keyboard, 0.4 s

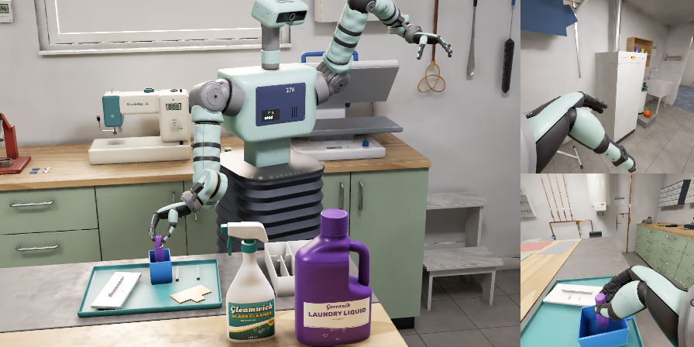R -275 636 1553, -22 68 -70, -95 1 31, 11, tips 12 27 105, 17 51 106, 3 50 105. L 580 246 2177, -1 65 -76, -98 15 14, 81, tips 13 10 103, 18 -89 104, 3 -89 105. Base. Camera 750, -1 29 96, 100 2 0

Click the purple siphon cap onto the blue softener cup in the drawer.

R> f11 x11
